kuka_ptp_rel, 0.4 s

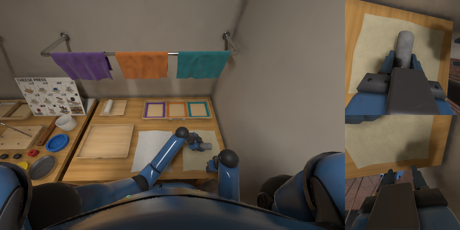R joints 8 -30 144 0 -114 -7, 236 -236 63, 0 0 -100, 0 -100 0, 50. L joints -42 10 95 28 -80 -48, 385 -200 43, -2 -61 -79, -100 3 0, 45. Torso joints 661. Base. Camera 104 -3 778, 59 -2 -80, -3 -100 0

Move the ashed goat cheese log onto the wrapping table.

L: PTP_REL {A1 -0.05, A2 -0.30, A3 -2.55, A4 0.25, A5 2.50, A6 -1.35}
L: GRIP(39.5)
